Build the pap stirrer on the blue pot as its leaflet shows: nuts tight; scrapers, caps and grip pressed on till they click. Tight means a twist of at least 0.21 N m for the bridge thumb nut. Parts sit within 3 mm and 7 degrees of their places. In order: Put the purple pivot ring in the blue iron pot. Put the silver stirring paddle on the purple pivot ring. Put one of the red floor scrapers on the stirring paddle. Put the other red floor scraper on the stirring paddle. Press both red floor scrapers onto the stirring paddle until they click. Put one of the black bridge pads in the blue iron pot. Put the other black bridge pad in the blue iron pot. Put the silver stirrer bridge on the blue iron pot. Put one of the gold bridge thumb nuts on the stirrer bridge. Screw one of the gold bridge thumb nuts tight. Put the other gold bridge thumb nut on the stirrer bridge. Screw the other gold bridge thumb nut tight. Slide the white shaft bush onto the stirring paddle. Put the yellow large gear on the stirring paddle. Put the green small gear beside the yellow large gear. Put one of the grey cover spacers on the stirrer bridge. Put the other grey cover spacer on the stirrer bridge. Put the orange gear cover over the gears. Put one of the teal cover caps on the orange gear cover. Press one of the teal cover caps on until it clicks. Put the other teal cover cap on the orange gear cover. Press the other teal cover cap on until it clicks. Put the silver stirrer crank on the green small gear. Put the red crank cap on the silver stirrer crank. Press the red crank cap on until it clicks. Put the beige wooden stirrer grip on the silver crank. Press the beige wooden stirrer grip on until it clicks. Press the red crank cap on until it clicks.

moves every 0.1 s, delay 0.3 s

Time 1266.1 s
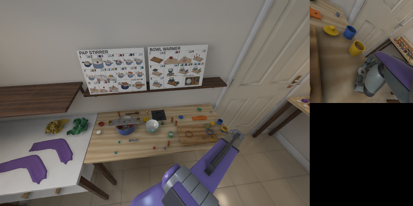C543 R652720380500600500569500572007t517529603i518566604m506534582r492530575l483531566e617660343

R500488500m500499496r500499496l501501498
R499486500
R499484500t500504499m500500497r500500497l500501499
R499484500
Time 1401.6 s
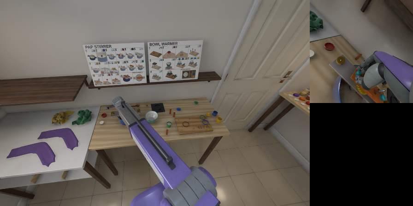C543 R424687427500600502472499596013t516535621i524565623m506561623r492529565l482531557e450634380

Rt500498500i500498500r500501503
R501497500r500501503l500501502
R501491500i500498500r500501503l500501502
R501485501r500501503l500501502
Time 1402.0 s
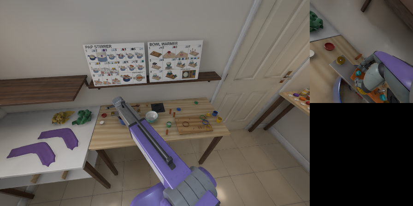C543 R424687427500600502472499596028t515527621i524571623m506569622r491530572l482531564e450634380

R498485508500500499500r500501503l500501502
R494491516500500497500l500500504
R494499515500500497500
R496503509500500498500
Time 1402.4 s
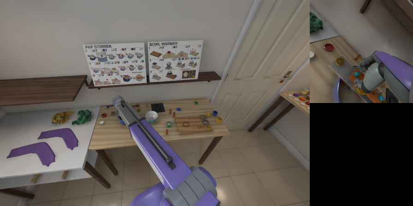C543 R424684427500600501472499596028t515526621i524569623m506570622r491531576l482532567e450632380

R500504503
R501504500
R502504499
R501504499
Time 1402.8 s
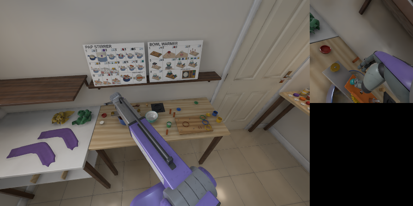C543 R422683432504600501472500596028t515526621i524569623m506570622r491532578l482532570e446631386

R501506500
R501507500t499499501
hold
R501505500t499498502
